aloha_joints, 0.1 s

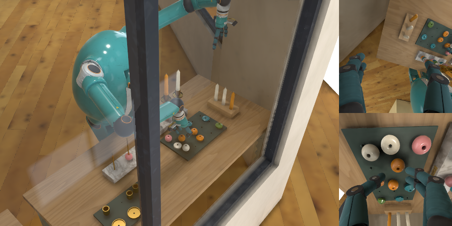R joints 76 49 -75 106 78 -67 -92, 439 -66 74, 7 25 -97, -96 27 0, 44, tips 0 -31 146, 12 30 147, -12 30 146. L joints 94 81 -52 89 -76 115 -56, 445 367 394, 0 0 -100, 0 -100 0, 126, tips 0 75 145, 12 -74 147, -12 -74 147. Torso joints 479. Base. Camera 963 -1331 1432, -32 67 -67, 90 44 1
[1.637, 1.412, -0.905, 1.551, -1.332, 2.009, -0.969, 1.00, 0.000, 0.075, 0.145, 0.012, -0.074, 0.147, -0.012, -0.074, 0.147, 1.333, 0.860, -1.301, 1.848, 1.365, -1.163, -1.597, 0.35, 0.000, -0.031, 0.146, 0.012, 0.030, 0.147, -0.012, 0.030, 0.146, 0.479, 0.000, 0.000, 0.000]

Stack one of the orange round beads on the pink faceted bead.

[1.637, 1.413, -0.905, 1.551, -1.332, 2.009, -0.969, 1.00, 0.000, 0.075, 0.145, 0.012, -0.074, 0.147, -0.012, -0.074, 0.147, 1.322, 0.855, -1.309, 1.853, 1.348, -1.155, -1.589, 0.35, 0.000, -0.031, 0.146, 0.012, 0.029, 0.147, -0.012, 0.030, 0.146, 0.479, 0.000, 0.000, 0.000]
